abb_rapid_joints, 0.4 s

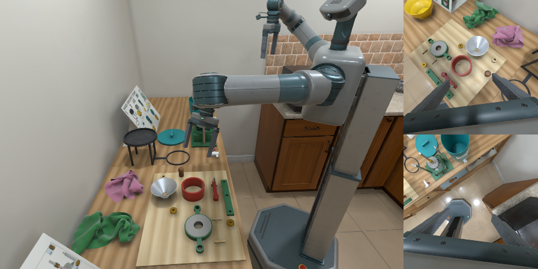R joints 121 56 -79 126 -53 108 -91, 396 -273 515, 0 0 -100, -19 -98 0, 128. L joints 100 49 -120 120 -107 91 -25, 523 376 184, 5 43 -90, 99 -13 -1, 128. Torso joints 847. Base. Camera 93 1114 771, 41 -76 -51, -88 -47 -1
T_ROB_R: MoveAbsJ [120.5,55.6,-78.7,125.8,-53.4,107.8,-91.3], vmax, fine, tool0;
T_ROB_R: g_MoveTo 128.0;
T_ROB_L: MoveAbsJ [100.0,49.1,-119.5,120.0,-106.8,91.3,-25.4], vmax, fine, tool0;
T_ROB_L: g_MoveTo 128.0;
Set_torso [846.8];
Set_base [0.0,0.0,0.0];

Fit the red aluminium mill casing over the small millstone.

T_ROB_R: MoveAbsJ [120.4,55.6,-78.7,125.9,-53.5,107.7,-91.3], vmax, fine, tool0;
T_ROB_L: MoveAbsJ [92.9,53.0,-125.0,117.1,-115.4,88.3,-19.6], vmax, fine, tool0;
Set_torso [848.2];
